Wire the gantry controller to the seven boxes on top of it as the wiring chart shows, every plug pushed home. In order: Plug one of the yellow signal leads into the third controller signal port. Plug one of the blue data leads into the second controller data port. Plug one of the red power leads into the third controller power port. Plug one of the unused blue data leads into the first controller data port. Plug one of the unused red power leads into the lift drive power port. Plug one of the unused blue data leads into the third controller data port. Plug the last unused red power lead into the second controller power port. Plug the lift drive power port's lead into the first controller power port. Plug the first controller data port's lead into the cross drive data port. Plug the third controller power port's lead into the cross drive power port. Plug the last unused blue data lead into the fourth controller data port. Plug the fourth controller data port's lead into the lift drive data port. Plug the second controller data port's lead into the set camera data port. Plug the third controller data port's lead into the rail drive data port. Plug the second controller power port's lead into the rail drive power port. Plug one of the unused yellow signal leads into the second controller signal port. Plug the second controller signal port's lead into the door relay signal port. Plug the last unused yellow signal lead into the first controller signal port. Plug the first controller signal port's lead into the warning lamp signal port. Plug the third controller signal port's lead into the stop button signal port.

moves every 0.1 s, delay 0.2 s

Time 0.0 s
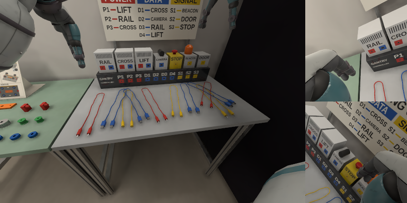C536 R569504394500600500448500585119t521487652i530630654m506630655e652498296 L427531359500600500552500415119t521514652i530370654m506370654e382547268 E469537

hold
R500498500 L500498500
R500494499e500496501 L501493500e501494499
R500488499e501491501 L501487499e502488499
R501482499e501485500 L501481499e503483498
R501477499e500479499 L500478499e504481499
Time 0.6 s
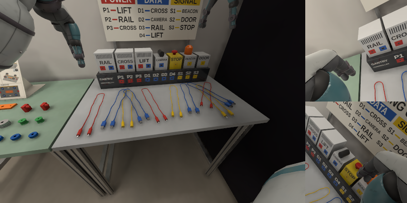C536 R569504394500600500448500585119t521487652i530630654m506630655e652499296 L427531360500600500552500415119t521513652i530370654m506370654e382547268 E469537

R500473499e499475498 L500473500e505478500
R500473500e499474497 L500473500e505478500
R500476500501500500500e500476497 L500476500e504479499
R500479500e501478498 L500478500501500501500e503481498
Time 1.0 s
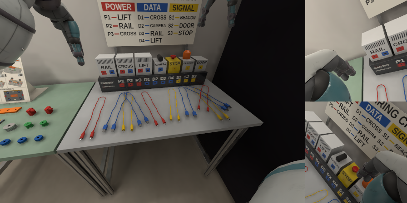C536 R568502396500600500448500585119t521487652i530630654m506630655e650497298 L426529362500600500552500415119t521514652i530370654m506370654e383546271 E469537

R500477500e500477498 L500477500e503480499
R500478500e500477498 L500478500e503480499
R500478500e500477498 L500479500e503480499
R500479500e501478498 L500479500e503480499
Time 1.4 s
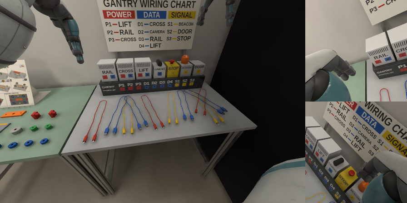C536 R566502398500600501448499585119t521487652i530630654m506630655e649496299 L425528363499600501552501415119t521514652i530370654m506370654e383547272 E469537

R500479500e500478498 L500478500e504480499
R501478500e500478498 L500478500e504481499
R500477500e500477498 L500478500e504481499
R500478500e500477498 L500478500e504480499
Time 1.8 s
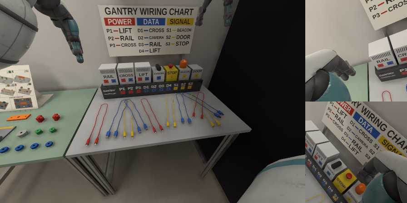C536 R565502400500600501448499585119t521487652i530630654m506630655e648496300 L424528365499600501552501415119t521513652i530370654m506370654e383548273 E469537

R500480500e501477497 L500479499e505482499
R500480500500500501500e501477497 L500480500e505482498
R500479500e501476497 L500478500e506481498
R500479500e500475498 L500480500e507482498
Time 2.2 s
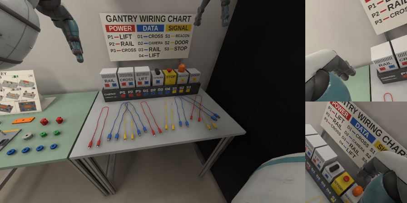C536 R564502402500600501448499585119t521487652i530630654m506630655e646495302 L422529368499600501552501415119t521514652i530370654m506370654e384549275 E469537

R500480500e500474498 L500481500e507483498
R499485501e501476498 L500486501e507486497
R499492502500500499500e501483499 L499493501e506491497
R499498502 L499499502499500499500
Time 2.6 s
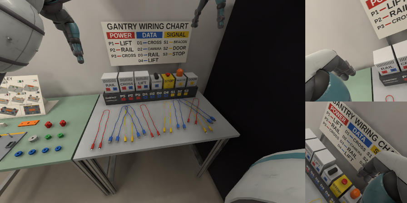C536 R562504405499600501448499585119t521487652i530630654m506630655e644497304 L420531371499600501552501415119t521514652i530370654m506370654e384553278 E469537

R499502502499500500500 L499503502
R500501501 L500501501
hold
hold
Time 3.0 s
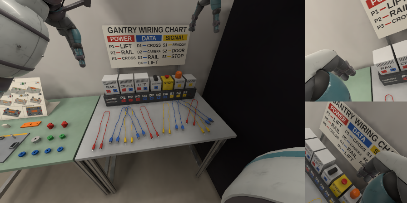C536 R561508408500600499448501585119t521487652i530630654m506630655e643496306 L419535373501600500552499415119t521513652i530370654m506370654e385556278 E469537

hold
Ri499500500m500497500
Ri497500500m500476497
Ri494500500m501442479
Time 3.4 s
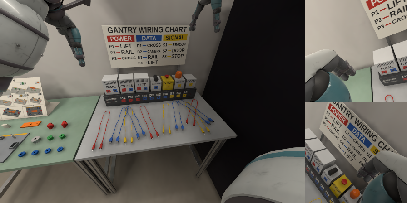C536 R561508407500600500448500585119t521486652i530630654m506630654e643496306 L419535372500600500552500415119t521514652i530370654m506370654e385555279 E469537

Ri493500499m502431450
Rm502451445
Rm502480460
hold
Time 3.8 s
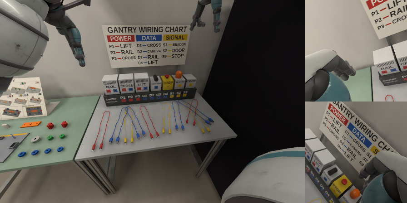C536 R561508407500600500448500585086t521486652i523626654m507558610e643496306 L419535372500600500552500415119t521514652i530370654m506370654e385555278 E469537

Rm501499495
Rm500500498
Li499500500m500503500
Li497500500m500524497
Li494500500m501558479
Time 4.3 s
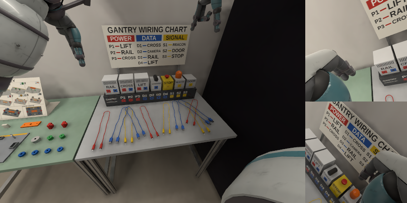C536 R561508407500600500448500585083t521486652i522625654m509554593e643496306 L419535372500600500552500415119t521514652i530370654m506370654e385555278 E469537

Li493500499m502568450
Lm502549445
Lm502520460
hold
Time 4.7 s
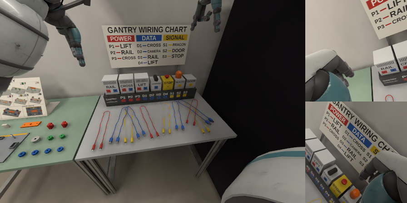C536 R561508407500600500448500585083t521486652i522625654m508554593e643496306 L419535372500600500552500415086t521514652i523373654m507442610e385555278 E469537

Lm500501495
Lm500500498
B502502496
B506508488
B512515477
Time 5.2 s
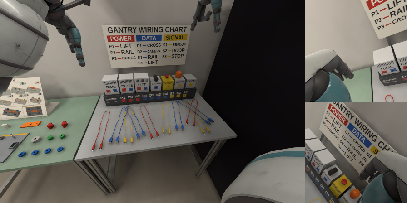C536 R561508407500600500448500585083t521486652i522625654m508554593e643496305 L419535372500600500552500415083t521514652i522375654m508446593e385555279 E469537

B517521466
B522526457
B526530451
B528533447
